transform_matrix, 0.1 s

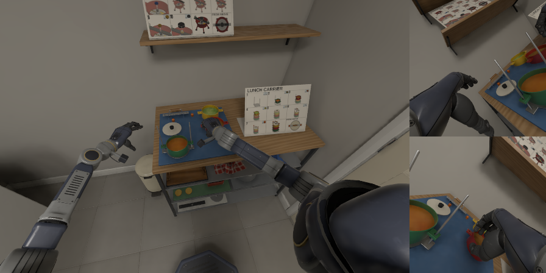R 655 -199 1004, 48 2 -88, 87 9 48, 26, tips 15 26 124, 21 67 125, 4 68 125, -12 67 121, -27 69 110. L 697 148 1017, 50 -33 -80, -68 43 -60, 96, tips 15 12 123, 21 -106 124, 4 -106 125, -13 -107 122, -28 -104 102. Base. Camera 111 -24 1562, 66 -20 -72, -29 -96 0
right matrix: -0.085 0.873 0.480 0.655 0.996 0.086 0.019 -0.199 -0.025 0.480 -0.877 1.004; gripper: 0.026; thumb: 0.015 0.026 0.124; index: 0.021 0.067 0.125; middle: 0.004 0.068 0.125; ring: -0.012 0.067 0.121; little: -0.027 0.069 0.110
left matrix: -0.541 -0.676 0.500 0.697 -0.841 0.433 -0.325 0.148 0.004 -0.596 -0.803 1.017; gripper: 0.096; thumb: 0.015 0.012 0.123; index: 0.021 -0.106 0.124; middle: 0.004 -0.106 0.125; ring: -0.013 -0.107 0.122; little: -0.028 -0.104 0.102
base: 0.000 0.000 0.000

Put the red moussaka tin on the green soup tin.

right matrix: -0.068 0.887 0.457 0.687 0.998 0.067 0.018 -0.237 -0.015 0.458 -0.889 1.001; index: 0.020 0.067 0.125; little: -0.027 0.070 0.110
left matrix: -0.541 -0.677 0.499 0.698 -0.841 0.433 -0.325 0.148 0.004 -0.596 -0.803 1.017
